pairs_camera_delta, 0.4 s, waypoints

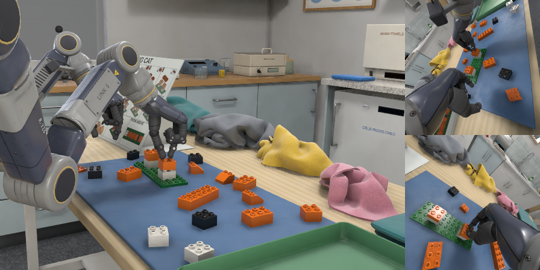R -80 39 1036, -2 98 22, 89 -8 44, 0, tips 15 37 124, 16 56 126, 6 44 74, -10 40 66, -21 39 60. L -245 -4 1150, -2 98 22, -94 -9 32, 27, tips 15 -18 124, 15 -76 125, 6 -44 75, -10 -40 66, -22 -40 60. Base. Camera 338, 2 -98 -22

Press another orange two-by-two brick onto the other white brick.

R: position x=-1 y=+11 z=+1 rotation rx=-0.3 ry=-0.1 rz=+0.2 thumb thumb_x=+0 thumb_y=+0 thumb_z=+0 index index_x=+0 index_y=+1 index_z=+0 middle middle_x=+0 middle_y=+0 middle_z=+0 ring ring_x=+0 ring_y=+0 ring_z=+0 little little_x=+0 little_y=+0 little_z=+0 | L: position x=+0 y=+0 z=+0 grip=-1 thumb thumb_x=+0 thumb_y=+0 thumb_z=+0 ring ring_x=+0 ring_y=+0 ring_z=+0 little little_x=+0 little_y=+0 little_z=+0 | base forward=+0 left=+0 turn_left=+0.0
